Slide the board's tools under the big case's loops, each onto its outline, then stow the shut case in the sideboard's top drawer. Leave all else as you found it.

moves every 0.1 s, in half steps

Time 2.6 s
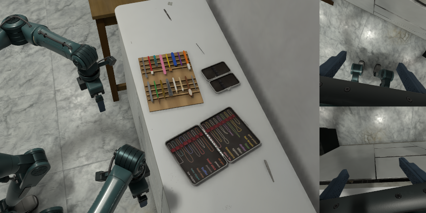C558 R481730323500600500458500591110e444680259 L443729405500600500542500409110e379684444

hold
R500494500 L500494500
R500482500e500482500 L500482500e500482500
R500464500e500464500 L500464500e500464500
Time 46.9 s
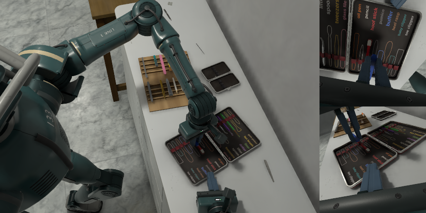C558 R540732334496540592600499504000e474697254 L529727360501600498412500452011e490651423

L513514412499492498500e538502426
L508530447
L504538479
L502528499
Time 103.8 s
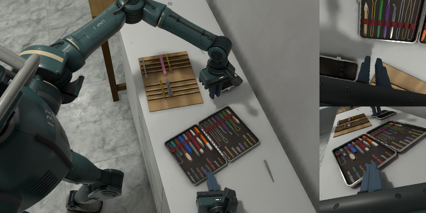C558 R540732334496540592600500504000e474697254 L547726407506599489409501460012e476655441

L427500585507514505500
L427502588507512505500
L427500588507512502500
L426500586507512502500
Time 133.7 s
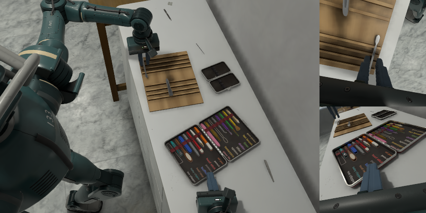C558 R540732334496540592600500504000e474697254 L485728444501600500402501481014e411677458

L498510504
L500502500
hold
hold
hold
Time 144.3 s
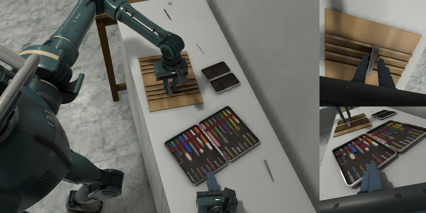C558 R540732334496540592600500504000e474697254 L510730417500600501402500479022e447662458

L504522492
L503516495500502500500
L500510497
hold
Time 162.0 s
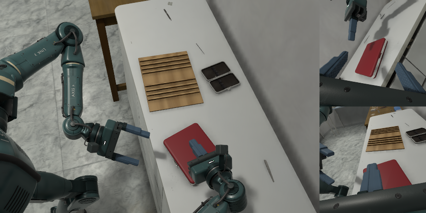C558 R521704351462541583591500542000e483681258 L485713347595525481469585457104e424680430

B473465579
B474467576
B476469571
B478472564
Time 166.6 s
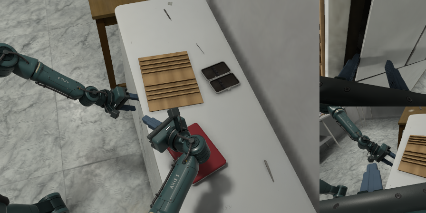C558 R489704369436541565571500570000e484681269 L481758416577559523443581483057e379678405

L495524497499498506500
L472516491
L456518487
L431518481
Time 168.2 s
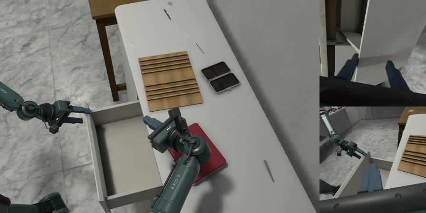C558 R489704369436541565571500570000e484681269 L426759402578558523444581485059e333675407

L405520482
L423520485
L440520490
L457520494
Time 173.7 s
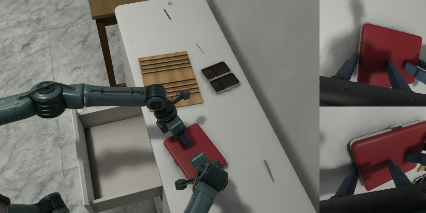C558 R535731339505589546443465574063e491676252 L520731364543589483539465415063e422676369

R481496521507496505500 L507496474493504495500
R478494523 L509496470
R478492523 L509492470493504495500
R479486522 L509488470
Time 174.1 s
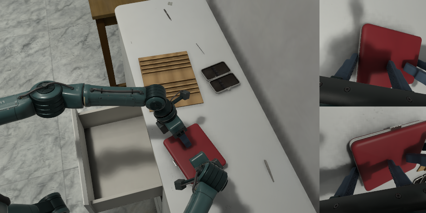C558 R535731339505589546444464575064e491676252 L520731364543589483539464415064e422676369

R481476524 L509476470
R481464524508494504500 L509462470
R481454524 L509452470e504476505
R481452524 L509450470
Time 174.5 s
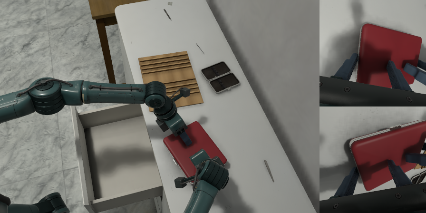C558 R535726339505589546444464575064e492673251 L520726364543589483539465415064e421674371

R481458524 L509456470
R481468524 L509468470
L510478471
R481488524
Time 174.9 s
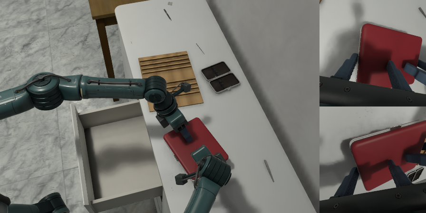C558 R535720339505589546444464575064e492671251 L520721364543589483539465415064e421670372

hold
hold
R461492529508496504500 L491492476492508496500
R438492535508500504500 L470492486492510496500
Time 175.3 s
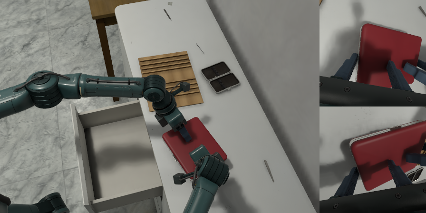C558 R534720340505589546444464575064e492671250 L519720364542589482539465415064e420670373

R411492546507502502500 L445492496493512495500
R394492550507504502500 L429492501493516495500
R384492553508506504500 L417494503491518495500
R381492553508506504500 L416492504491518495500e420510573
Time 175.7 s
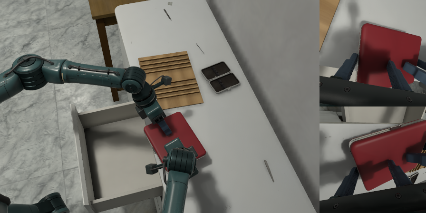C558 R515720345509589545451465580064e493670248 L502720371541589479532464412064e406673390

R379492554508506504500 L414494505492518496500e422504563
R379492554508506504500 L416494504492520496500
R381492553511506504500e495492535 L414494503492520496500
R381490553511506504500 L414494503492520496500
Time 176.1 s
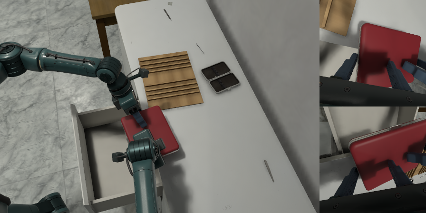C558 R493721352513589544458465584065e492668252 L483720378539589476524464410065e389673402

R381490553511506504507 L413494501492520496507
R381492553510506502500 L414498503492520496500
R388502552510506502500 L418508500490520498500
R397516550511504504500 L425522497490518498500
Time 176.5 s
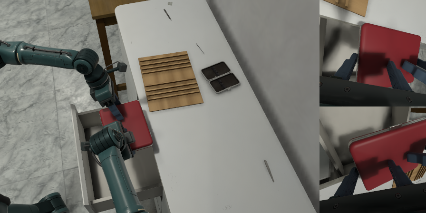C558 R472722358517589542465466587065e489667263 L464722384537589473516465408065e371674408

R423544542511502504500 L447550489490516498500e454516507
R451566532 L475572479
R477578526513496503500 L496586473
R489582524 L507590471
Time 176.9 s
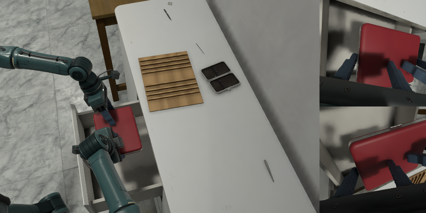C558 R466738360518589542468465588065e486674269 L459737387536589471513464408065e363678409

R506578526 L521586472
R518574529 L534584475
R528574531 L544582475
R528570531 L545578476
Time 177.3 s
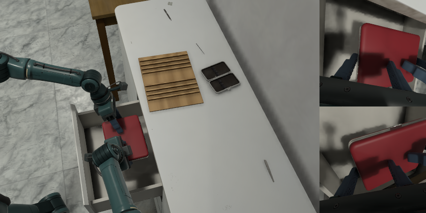C558 R472755361518589542468465588065e484684269 L464754388536589471513464408065e370686406

R521566529 L538574474e551538471
R511562530 L530572473
R501558527 L520568471493506498500
R495556525 L513566469
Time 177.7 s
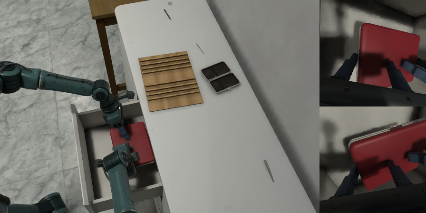C558 R476770362518589542468465588064e480691271 L469769389536589471513464407064e377693401

R490556523 L510566468
R490556523 L508566468
R489548524 L508556468
R489532524 L508540468
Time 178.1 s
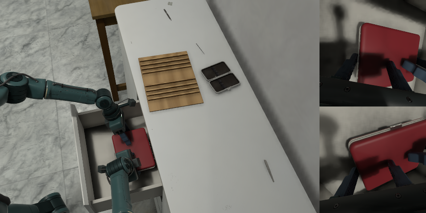C558 R477783362518589542467465588064e475698273 L469782389536589471513464408064e381700396

R488512523 L508522468
hold
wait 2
R489490524 L508500468
R489494524 L508504468
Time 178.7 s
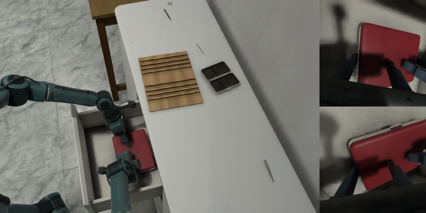C558 R477785362518589543467465588064e473700274 L469784389536589471513464407064e382702394

R488498523 L508506468
R488498523 L508506468
R488498523 L508506468
R488498523 L508508468
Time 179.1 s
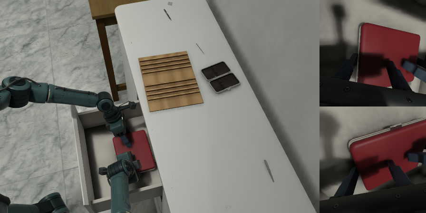C558 R477787362518589543467465588064e473701274 L469786389536588471513464408064e383703393

R486500524 L506508469
R488500523 L508506468
R500500500500500500500 L500498500500500500500
hold
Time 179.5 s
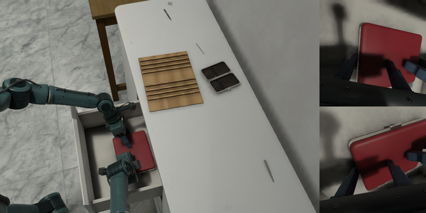C558 R477787362518589542467465588063e472701274 L469787389537589471513465407064e383704392

L502496499499500498510
hold
hold
L498500501498500501490
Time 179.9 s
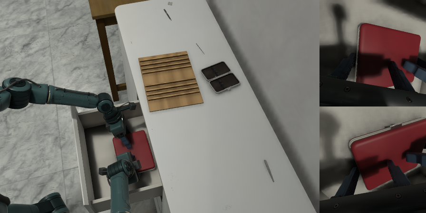C558 R477787362518589542467465588062e472701274 L469787389537588471513465407072e383704393

hold
hold
R500496500501500502516 L503494495500502500516
R500490500 L503490495
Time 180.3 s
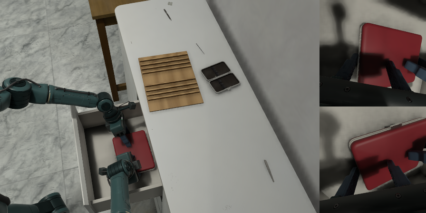C558 R477787362518589542467465588065e473701274 L469787390536589471514464408065e383704393

R501476502 L502482499
R500460500 L498472501
R502432499 L501448502
R502406499499500498460 L502426499
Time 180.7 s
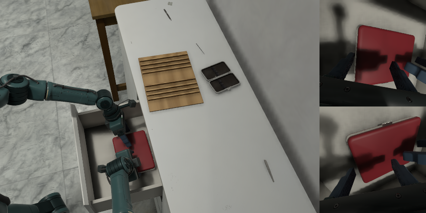C558 R477779362518589542467465588078e476697272 L469781389536589471513464408078e381701395

R497392500500500500460 L498410501
R490392498500500500460 L496406501e477450535
R481394495500500500460 L494402502
R470396491499500498460 L490402503
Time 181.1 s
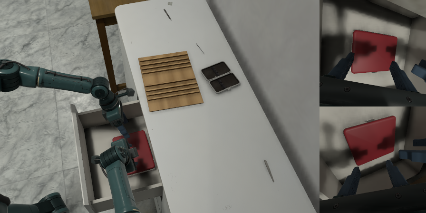C558 R475759362518589543467465588056e483685269 L469764389536589471513465407078e376691402

R452408482496500501460 L484404505
R436426472490502503460 L479408506500500500512
R419454460483504504467 L476416512
R407480452477504506500 L475428520
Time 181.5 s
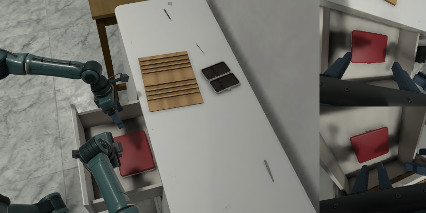C558 R462740356518591536469470590015e485676270 L464742391536589472513465407090e369683407

R400500447474504506500 L475444526e472470513
R399506446474504506500 L474452529e473470511
R398508444472504507500 L475458533
R400510447475506507500 L474462534
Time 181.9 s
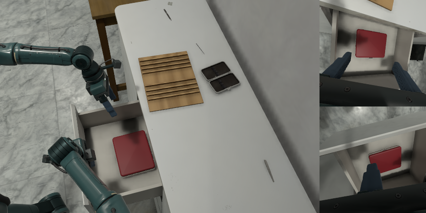C558 R441741344515597518473487595000e481676277 L459731397536589471513465407090e363677409

R410518452477506506500 L473462537
R426528460480504504500 L472462538
R451544475 L472462538
R476556489496500501500 L472464536
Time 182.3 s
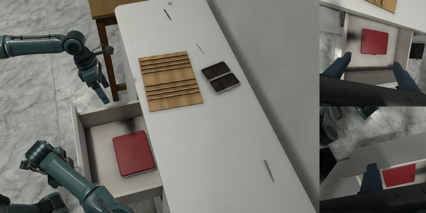C558 R427745336513599505476499597000e475681285 L454724404536589471513465407090e358674410

R490558498499500498500 L477470532
R497546500 L482474525
R498526501 L489486514
hold
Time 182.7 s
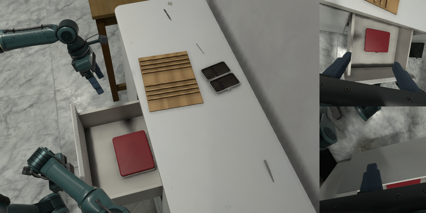C558 R425756335514599504476500597000e473685285 L449717410536589471513465407090e355672411

R500502500
hold
hold
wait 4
R515500503500500497500
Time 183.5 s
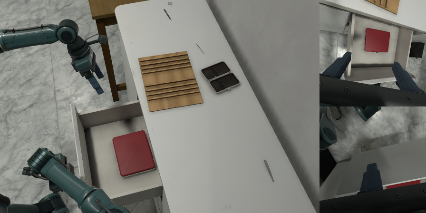C558 R425756335513599504476500597000e473685285 L449718410536589471513465407090e355672411

R531502506
R542502510502500496500
R549502512502500493500
R561502515502500490500
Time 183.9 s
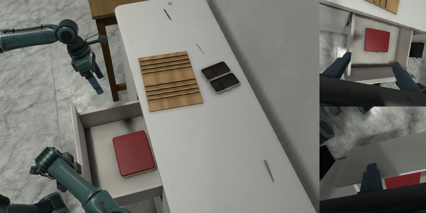C558 R430756336515599505475499597000e475684284 L449718410536589471513465407090e355672411

R589502521503502485500
R612504527503504482500
R618504528505502481500
R621504528505502481500
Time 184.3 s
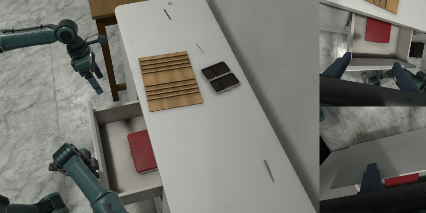C558 R448756341523597507475499597000e478681281 L449717410536589471513465407090e355672411

R621504528505502481500
R620504527505502478500
R622504527505502478500
R621504525505504481500
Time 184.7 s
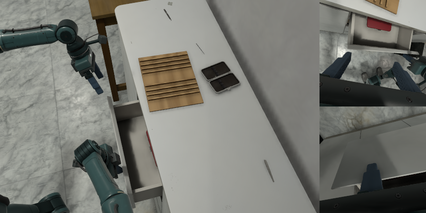C558 R466757345532594509475500597000e480678279 L449717410536589471513465407090e355672411

R618504525505504481500
R611504523505502481500
R603504519503502482500
R588504516503502485500
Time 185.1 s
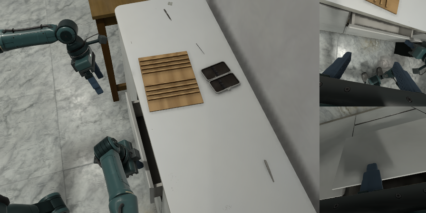C558 R486757351542590511475499597000e480677278 L449717410536589471513465407090e355672411

R571502512503502487500
R552502507
R539502504
R535502502501502494500
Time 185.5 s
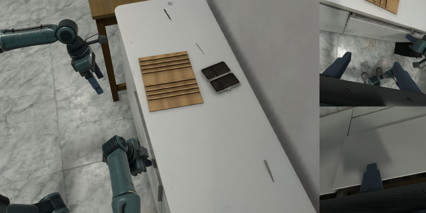C558 R491757352544589512475499597000e480678279 L449717410536589471513465407090e355672411

R534502503
R535502502
R535502502
R533502502
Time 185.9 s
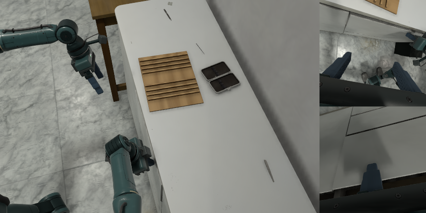C558 R494757353544589512475499597000e480678279 L449717410536589471513465407090e355672411

R533502502
hold
R526502500
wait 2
R506500495
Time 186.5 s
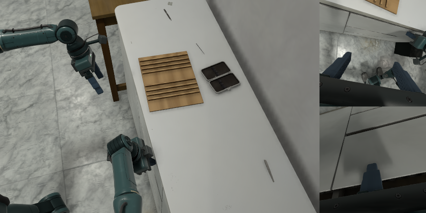C558 R495757353544589512475499597000e480678279 L449717410536589471513465407090e355672411

R487496490501502494540
R459484484500502497540
R435470486502500499540
R433458485500500500540
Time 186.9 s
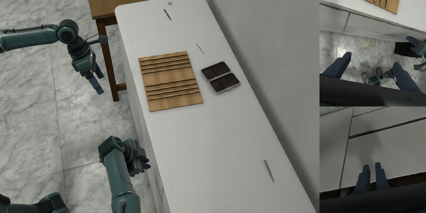C558 R490755351546588512476499597013e481675278 L449718410536589471513465407090e355672411

R439452485500500500540
R443448487500500500540
R443452487500500500540
R454462488497500500536
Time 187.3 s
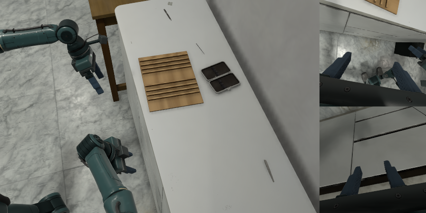C558 R475744347546588513476499597053e482670278 L449718410536589471513465407090e355672411

R468472492
R485486497
R494496499
hold
